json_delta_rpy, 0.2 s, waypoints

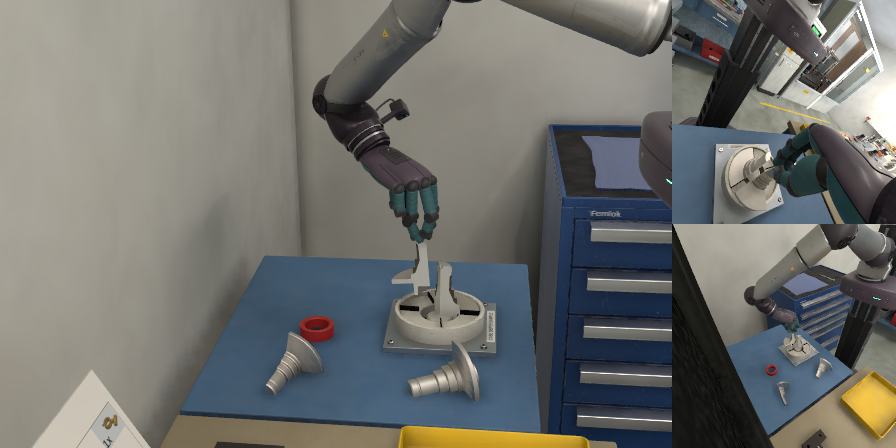R 440 -143 151, -13 14 -98, -67 72 19, 1, tips 15 38 124, 24 54 126, 6 54 125, -10 42 56, -22 42 51. Base. Camera 576 1156 690, -1 -93 -37, -100 2 -3

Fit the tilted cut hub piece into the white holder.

{"arm": {"position": {"x": -3.5, "y": 2.5, "z": -4.1}, "rotation": {"roll": -0.1, "pitch": 0.5, "yaw": 0.5}, "grip": 0.00, "thumb": {"thumb_x": 1.6, "thumb_y": 13.9, "thumb_z": -5.0}, "index": {"index_x": -2.0, "index_y": -7.5, "index_z": -3.1}, "middle": {"middle_x": -0.4, "middle_y": -6.3, "middle_z": -3.1}, "ring": {"ring_x": -0.2, "ring_y": 0.2, "ring_z": -0.1}, "little": {"little_x": 0.5, "little_y": -0.4, "little_z": 0.3}}}
